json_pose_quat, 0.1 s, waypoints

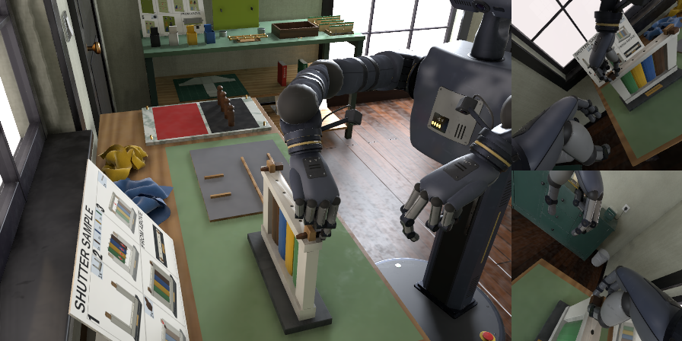R 640 130 230, 1 1 -100, 29 96 2, 6, tips 15 33 123, 16 63 125, 6 45 63, -10 42 56, -22 42 51. L 521 263 273, 0 0 -100, -96 27 0, 50, tips 15 -14 124, 24 -79 126, 7 -79 125, -10 -40 65, -21 -39 59. Base. Camera 1043 583 718, -44 -73 -52, -86 52 0
{"right": {"position": [0.640, 0.130, 0.230], "rotation": [0.006, 0.146, 0.989, 0.007], "gripper": 0.006, "thumb": [0.015, 0.033, 0.123], "index": [0.016, 0.063, 0.125], "middle": [0.006, 0.045, 0.063], "ring": [-0.010, 0.042, 0.056], "little": [-0.022, 0.042, 0.051]}, "left": {"position": [0.521, 0.263, 0.273], "rotation": [0.001, 0.604, -0.797, 0.002], "gripper": 0.050, "thumb": [0.015, -0.014, 0.124], "index": [0.024, -0.079, 0.126], "middle": [0.007, -0.079, 0.125], "ring": [-0.010, -0.040, 0.065], "little": [-0.021, -0.039, 0.059]}, "base": [0.000, 0.000, 0.000]}

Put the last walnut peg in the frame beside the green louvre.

{"right": {"position": [0.633, 0.132, 0.242], "gripper": 0.022, "thumb": [0.015, 0.020, 0.124], "index": [0.015, 0.073, 0.125], "middle": [0.006, 0.045, 0.068], "ring": [-0.010, 0.040, 0.062], "little": [-0.022, 0.041, 0.054]}, "left": {"position": [0.521, 0.262, 0.273], "gripper": 0.051, "index": [0.024, -0.078, 0.126], "middle": [0.006, -0.079, 0.125]}}
